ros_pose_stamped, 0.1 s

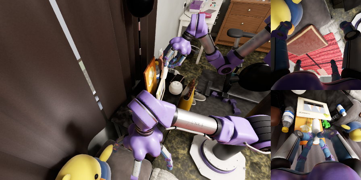R 590 -254 1041, 47 10 -88, 66 62 42, 19, tips 0 -16 176, 18 0 177, 1 23 178, -22 -2 178. L 759 298 1007, 8 19 -98, -24 -95 -20, 195, tips 0 110 179, 110 0 179, 0 -110 179, -110 0 179. Camera 743 452 1568, 7 -67 -74, -100 -4 -6
right_pose: {position: {x: 0.5904, y: -0.2538, z: 1.0414}, orientation: {x: 0.412, y: 0.877, z: 0.149, w: 0.197}}
right_gripper: {position: 0.0194}
right_thumb: {thumb_x: 0.0000, thumb_y: -0.0158, thumb_z: 0.1765}
right_index: {index_x: 0.0179, index_y: 0.0002, index_z: 0.1766}
right_middle: {middle_x: 0.0015, middle_y: 0.0233, middle_z: 0.1781}
right_ring: {ring_x: -0.0216, ring_y: -0.0018, ring_z: 0.1776}
left_pose: {position: {x: 0.7587, y: 0.2978, z: 1.0069}, orientation: {x: -0.987, y: 0.125, z: -0.027, w: 0.098}}
left_gripper: {position: 0.1954}
left_thumb: {thumb_x: 0.0000, thumb_y: 0.1098, thumb_z: 0.1788}
left_index: {index_x: 0.1099, index_y: 0.0000, index_z: 0.1788}
left_middle: {middle_x: 0.0000, middle_y: -0.1099, middle_z: 0.1788}
left_ring: {ring_x: -0.1099, ring_y: 0.0000, ring_z: 0.1788}

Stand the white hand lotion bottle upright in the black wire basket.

right_pose: {position: {x: 0.5732, y: -0.2813, z: 1.0404}, orientation: {x: 0.422, y: 0.875, z: 0.135, w: 0.196}}
right_gripper: {position: 0.0047}
right_thumb: {thumb_x: -0.0010, thumb_y: -0.0118, thumb_z: 0.1745}
right_index: {index_x: 0.0170, index_y: 0.0008, index_z: 0.1762}
right_middle: {middle_x: -0.0064, middle_y: 0.0078, middle_z: 0.1699}
right_ring: {ring_x: -0.0086, ring_y: 0.0065, ring_z: 0.1706}
left_pose: {position: {x: 0.7586, y: 0.2978, z: 1.0070}, orientation: {x: -0.987, y: 0.125, z: -0.027, w: 0.098}}
